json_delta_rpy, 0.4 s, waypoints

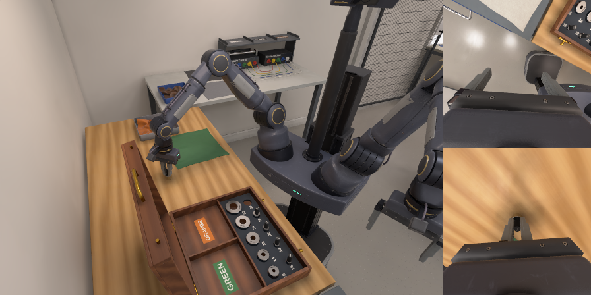R 506 -368 37, 0 0 -100, 50 -87 0, 13. L 346 396 224, 0 0 -100, 0 -100 0, 110. Base. Camera 917 352 772, -57 -56 -60, -71 70 2

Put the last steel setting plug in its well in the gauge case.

{"right": {"position": {"x": -5.6, "y": 13.4, "z": 58.1}, "grip": 0.00}, "left": {"position": {"x": -0.3, "y": 0.0, "z": 0.2}, "rotation": {"roll": 0.0, "pitch": -0.1, "yaw": 0.0}}, "base": {"forward": 0.1, "left": 0.1, "turn_left": 0.0}}
